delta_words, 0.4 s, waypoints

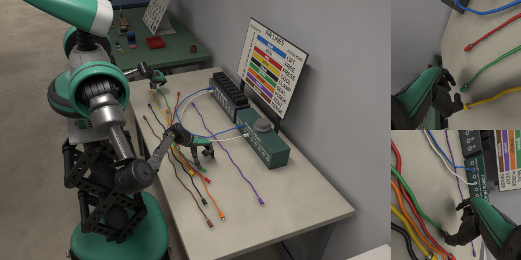R 44 959 1024, 36 86 -35, 69 1 73, 50, tips 14 3 124, 15 91 125, 7 44 74, -10 40 66, -21 39 60. L -230 944 1654, -25 87 42, -85 1 -53, 11, tips 18 -29 106, 18 -65 108, 7 -43 74, -10 -41 66, -21 -39 60. Base. Camera 982, 0 61 79, 100 0 0

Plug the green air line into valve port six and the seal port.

R right 7 down 5 away 7 tipaway 0 close 1t500500500i500500501m500500500r500500500l500500499 L right 0 open 1t500500500i500500500m500500500r500500500l501500500
